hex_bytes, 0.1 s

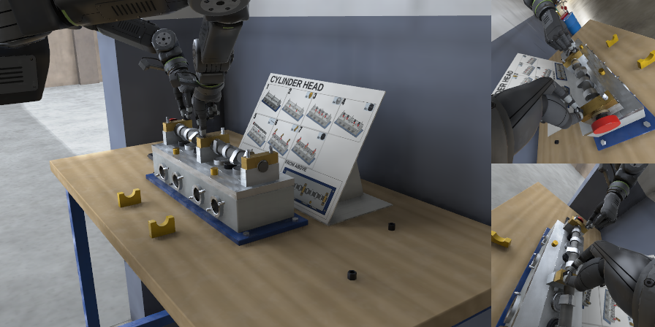R -108 268 1119, 1 100 -1, -25 1 97, 1, tips 14 30 104, 13 50 106, 6 37 55, -8 34 51, -18 33 45. L -168 268 1318, 0 100 1, -64 -1 77, 1, tips 13 -29 104, 13 -49 106, 5 -37 54, -8 -34 48, -18 -34 44. Base. Camera 442, -1 30 95, 100 3 0

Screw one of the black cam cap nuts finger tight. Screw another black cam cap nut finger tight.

8017FC8068078059D2FE78008008008008008008018017F18017FF7F28008008007FE7FC8027FE801980FFF8008008008008008008008008008008008007FE7F37F3800800800
